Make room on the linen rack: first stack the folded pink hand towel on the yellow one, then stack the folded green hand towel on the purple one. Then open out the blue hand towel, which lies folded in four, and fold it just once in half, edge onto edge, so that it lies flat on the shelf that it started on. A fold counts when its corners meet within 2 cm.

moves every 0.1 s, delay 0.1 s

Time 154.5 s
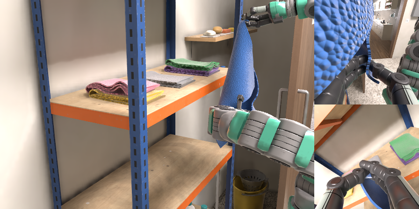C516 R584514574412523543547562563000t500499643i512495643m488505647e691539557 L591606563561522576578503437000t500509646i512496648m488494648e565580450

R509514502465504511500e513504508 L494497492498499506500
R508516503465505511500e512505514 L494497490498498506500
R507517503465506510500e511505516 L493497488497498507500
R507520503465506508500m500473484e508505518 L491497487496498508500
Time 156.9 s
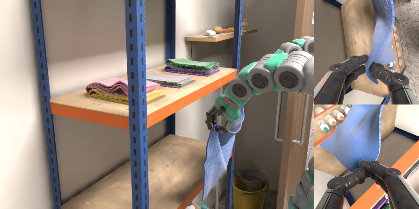C516 R592590594428569502440438449000t500500643i512495643m488506648e703562591 L547600518471576558555563444000t500508646i512497647m488493648e615548437

R498523508483516495500 L488500488496497510500
R499515505488511497500 L491500491497498508500
R500509503493507498500 L494500495498499505500
R500504502497504499500 L497500497
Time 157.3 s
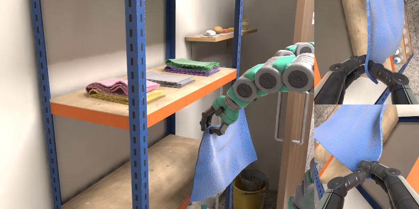C516 R592599597432574501428434477000t500500643i512495643m488507648e700563588 L542600513459575552548567443000t500507646i512497647m488493648e621548438

hold
hold
R500500499
hold
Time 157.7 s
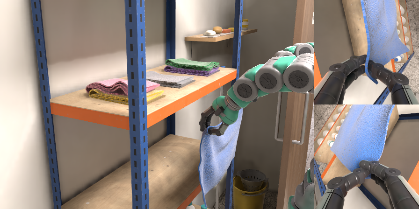C516 R592600597433574501427434480000t500500643i512495643m488507648e700563588 L542600512458575552547567442000t500507646i512497647m488493648e622548438

R500500500
hold
hold
hold
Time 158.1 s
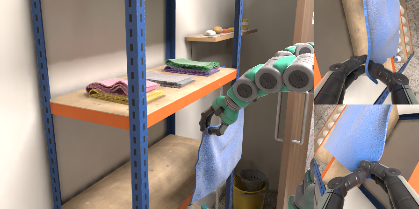C516 R592600597433574501427434480000t500500643i512495643m488506648e700563588 L542600512458575552547567442000t500507646i512497647m488493648e622548438

hold
hold
hold
hold
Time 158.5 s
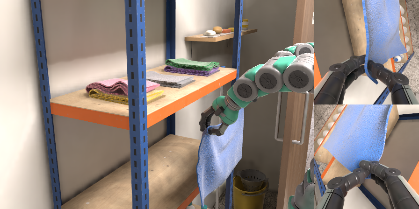C516 R592600597433574501427434480000t500500643i512495643m488506648e700563588 L542600512458575552547567442000t500507646i512497647m488493648e622548438

hold
hold
hold
hold
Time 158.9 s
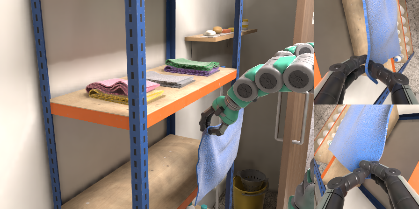C516 R592600597433574501427434480000t500500643i512495643m488506648e700563588 L542600512458575552547567442000t500507646i512497647m488493648e622548438

hold
hold
hold
hold
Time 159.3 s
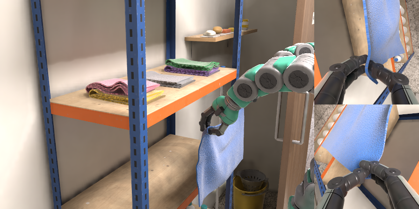C516 R592600597433574501427434480000t500500643i512495643m488506648e700563588 L542600512458575552547567442000t500507646i512497647m488493648e622548438

hold
hold
hold
hold
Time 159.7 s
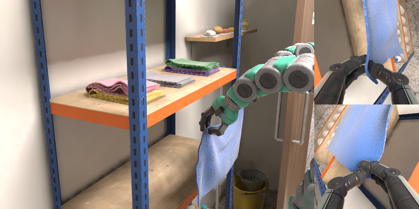C516 R592600597433574501427434480000t500500643i512495643m488506648e700563588 L542600512458575552547567442000t500507646i512497647m488493648e622548438

hold
hold
hold
hold
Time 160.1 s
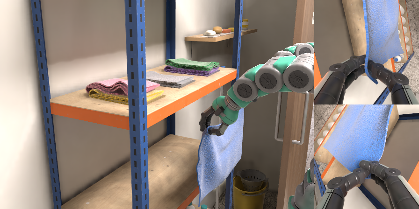C516 R592600597433574501427434480000t500500643i512495643m488506648e700563588 L542600512458575552547567442000t500507646i512497647m488493648e622548438

hold
hold
hold
hold
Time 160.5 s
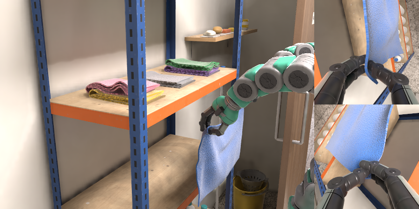C516 R592600597433574501427434480000t500500643i512495643m488506648e700563588 L542600512458575552547567442000t500507646i512497647m488493648e622548438

hold
hold
hold
hold
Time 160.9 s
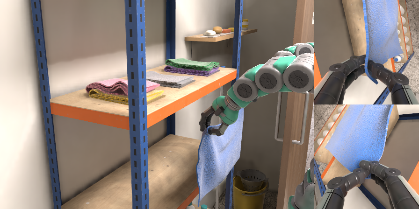C516 R592600597433574501427434480000t500500643i512495643m488506648e700563588 L542600512458575552547567442000t500507646i512497647m488493648e622548438

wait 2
Li500526484
R499503501500500499500 L499503501
R498509501500500498500 L498509501499500500500
R496519503500500497500 L495519502498500499500
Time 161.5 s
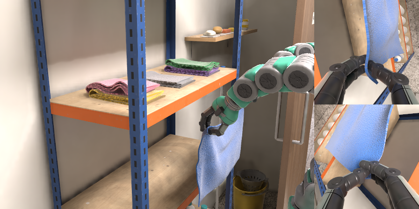C516 R592600597433574501427435480000t500500643i512495643m488506648e699563588 L541600512458575552547567442000t500508646i512497647m488493648e621548438

R494530505500500495500 L493530503497500497500
R492541506500500494500 L490540505495500496500
R490548508499500493500 L488547506494500496500
R487550510499500492500 L486550507494500496500
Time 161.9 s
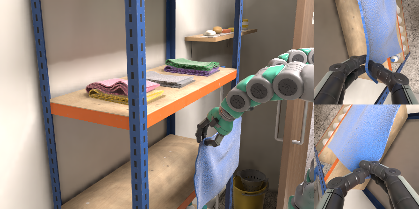C516 R589613599438579501423440480000t500501643i512495643m488507648e694565589 L538613514461579548550562439000t500507646i512497647m488493648e615550443

R484550511500500493500 L483550508495500496500
R480548513500500496500 L479548511497500497500
R476545516500500497500 L476546514498500499500
R471542518 L471542517
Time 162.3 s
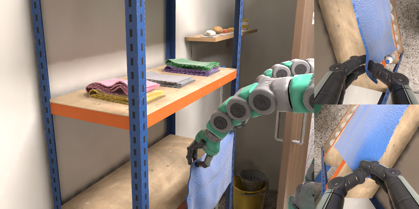C516 R582635604446584500418447480000t500501642i512495643m488507648e682569595 L531635518466584542553554435000t500507646i512497647m488493648e601554452

R469539519501501501500 L468538519501499501500
R465535522501501504500 L465535521503499502500
R462530524501500506500 L462531522504500504500
R460528525501500507500 L459528524505500505500
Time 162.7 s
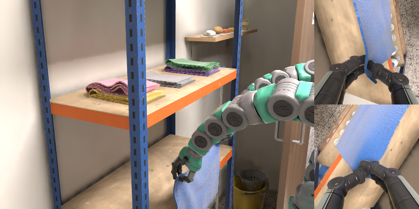C516 R568652612446584500418447480000t500501642i512495643m488506648e665573604 L517652526466584543553554435000t500507646i512497647m488493648e583562461

R459524526501501508500 L458523525507500506500
R457520527501501510500 L457521526507500507500
R456518528501501511500 L456518526508499508500
R455516528502501512500 L455516527509499508500
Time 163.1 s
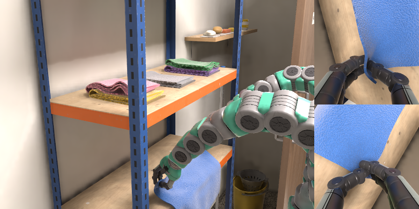C516 R550664623437578499424438481000t500501643i512495643m488506648e650581617 L499663537461578549549563440000t500507646i512497647m488493648e563572467

R454513528502501512500 L454512527510499508500
R455509527502502512500 L454509527510499509500
R456508527502504512500 L456509526509500509500
R457506525502506511500 L457507525508500508500
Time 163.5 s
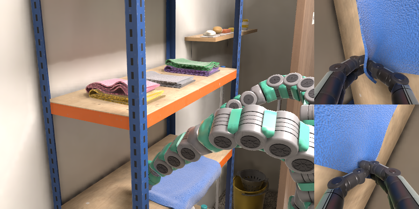C516 R530670635426567500434427481000t500501643i512495643m488506648e638594629 L479669549453567558543575449000t500507646i512497647m488493648e546586471

R459506524502508510500 L459505524508499507500
R462504523502509510500 L462505522507499507500
R467505519502508508500 L467504519506499506500
R473502514502507506500 L474503515505499505500t500468478
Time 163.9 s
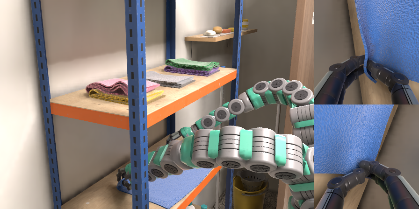C516 R512673645417556509444419486000t500501643i512495643m488506648e624602632 L461672559449556565535583456000t500507646i512497647m488493648e535603474

R481500509502505504500 L482502510
R490500506501504503500 L489502505502498502500e499510508
R495499503 L495501502e498502503
hold
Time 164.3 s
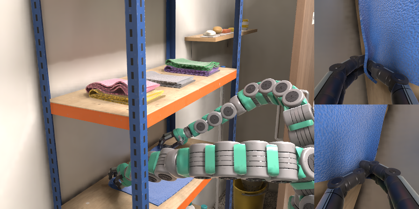C516 R504674650415551515448416489000t500500643i512495643m488506648e614602631 L453673564446551567532586461000t500507646i512497647m488493648e533613478

L500500500500500501500
hold
R500500500
hold
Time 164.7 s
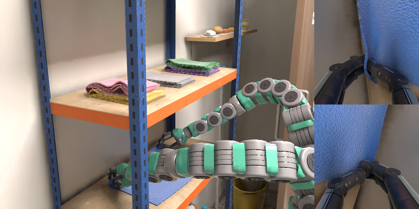C516 R504674650415550516448415489000t500500643i512495643m488506647e613602631 L452673564445550567531587461000t500507646i512497647m488493648e533613478

hold
R506497497500499500500 L503497499
R514493493500499499500 L507493497500501499500
R524489488500498498500 L514488495499502499500
R533486483499497498500 L518484492499502499500
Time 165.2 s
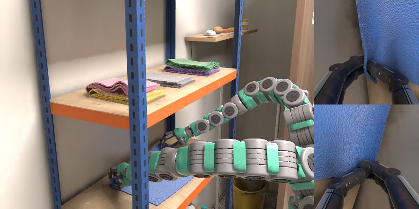C516 R506672649415550516448415488000t500501643i512495643m488506647e616599630 L454672563445550567532586461000t500507646i512497647m488493648e533611477

R538482482499497498500 L520482490498502499500
R540481479499496497500 L522480490498502498500
R540485479499496495500 L525482488497502497500
R540487477498496493500 L529485486495503496500
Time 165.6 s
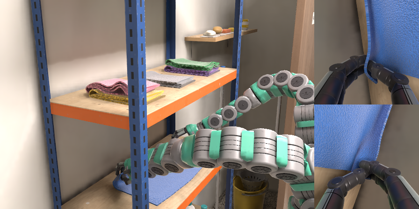C516 R522665641416553513446417487000t500501642i512495643m488506647e631591625 L463665559448553567533585458000t500507646i512497647m488493648e537599472

R540492477498496490500 L534492482493504494500
R540497476498496488500 L537497479491504492500
R537503476498497487500 L536500478490503492500
R534505478498497487500 L535504479489503492500
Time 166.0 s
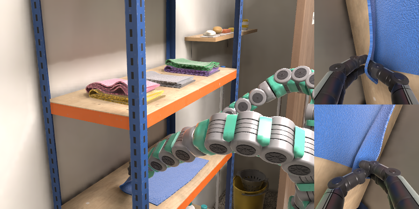C516 R540662630423564508436425485000t500501642i512494643m488506648e646583617 L477662552455563563537577449000t500507645i512497647m488493648e546586468

R529509481498497488500t500523483i500483489 L529508482490502493500
R523510484498498490500 L524509485492502494500
R517508488499499492500 L517506489494502495500
R511504493499499494500 L511504493495501496500
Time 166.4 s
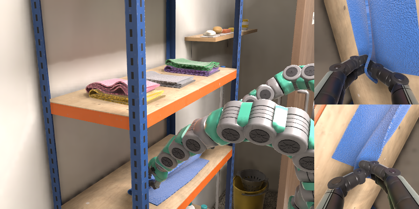C516 R554666622434575505425436484000t500502642i512494643m488506648e651578611 L491666543463575554542566438000t500506645i512497647m488493648e554578468

R505502497
R501501499
L500499500
R500500500
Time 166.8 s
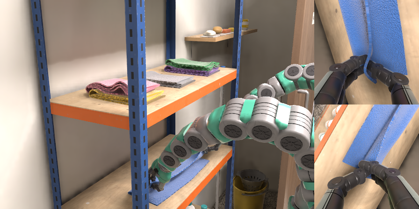C516 R557667620438579504422440484000t500502642i512494642m488506648e652577610 L494667541466579551544562435000t500506645i512497647m488493648e555577469

hold
L500500500
hold
R497499502 L498499501
R490497507500499502500 L496498502501500500500
